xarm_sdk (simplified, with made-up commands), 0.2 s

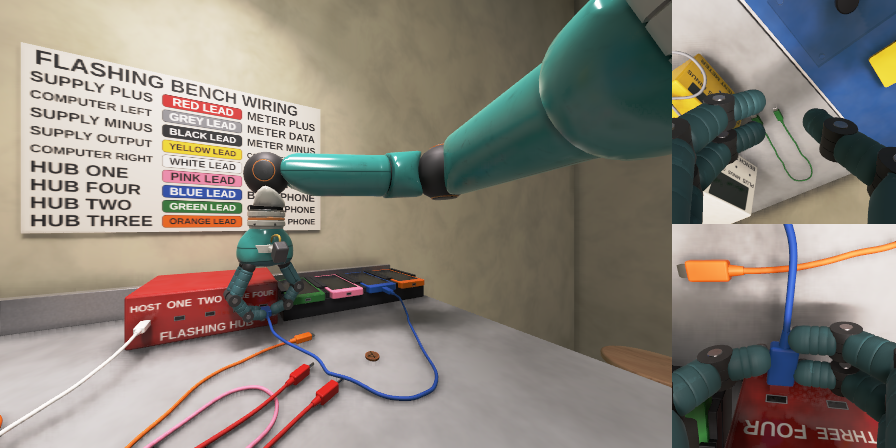R 506 -244 34, 2 0 -100, 18 98 0, 10, tips 0 -16 129, 12 11 130, -12 12 131. L 336 436 235, 19 9 -98, -44 90 0, 24, tips 0 21 146, 12 -20 147, -12 -20 147. Base. Head -45 0. Camera 163 -64 188, 71 -71 0, -71 -71 0
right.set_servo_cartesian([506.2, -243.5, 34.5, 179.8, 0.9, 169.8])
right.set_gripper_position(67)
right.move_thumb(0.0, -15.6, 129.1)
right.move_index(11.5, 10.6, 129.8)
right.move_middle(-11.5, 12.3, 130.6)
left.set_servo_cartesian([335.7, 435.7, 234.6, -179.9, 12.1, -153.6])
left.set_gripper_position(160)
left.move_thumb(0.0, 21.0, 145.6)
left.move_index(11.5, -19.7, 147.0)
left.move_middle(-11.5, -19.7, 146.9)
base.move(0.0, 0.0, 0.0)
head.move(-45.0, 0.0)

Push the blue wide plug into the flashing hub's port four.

right.set_servo_cartesian([508.3, -244.1, 34.5, 179.0, 0.9, 169.6])
right.set_gripper_position(0)
right.move_thumb(0.0, -9.0, 125.4)
right.move_index(11.5, 6.7, 127.6)
right.move_middle(-11.5, 5.9, 127.8)
left.set_servo_cartesian([335.7, 435.6, 234.6, -179.9, 12.1, -153.6])
left.set_gripper_position(159)
left.move_thumb(0.0, 21.3, 145.7)
left.move_index(11.5, -19.2, 146.5)
left.move_middle(-11.5, -19.6, 147.0)
base.move(0.2, -0.1, 0.0)
